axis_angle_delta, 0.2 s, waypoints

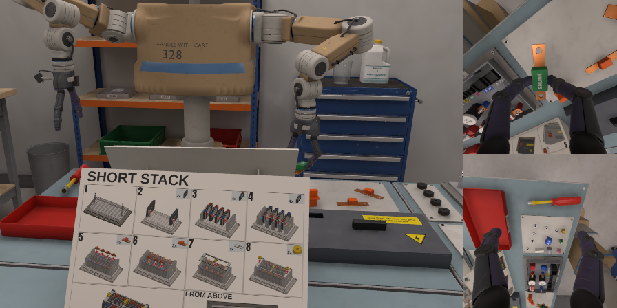R 346 -330 225, -1 0 -100, -100 0 1, 126, tips 0 -74 146, 0 74 147. L 290 379 91, 1 0 -100, 50 87 1, 19, tips 0 18 145, 0 -17 146. Base. Camera 1538 267 537, -94 -8 -32, -9 100 1

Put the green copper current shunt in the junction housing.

right position: -0.1 0.0 0.0; thumb: 0.0 0.0 0.0; index: 0.0 0.0 0.0
left position: 0.4 -4.5 0.0; rotation: -0.02 0.03 -1.00 15.5; gripper: 0.4; thumb: 0.0 -2.9 -1.6; index: 0.0 4.2 -2.7
base: 0.0 0.0 0.0
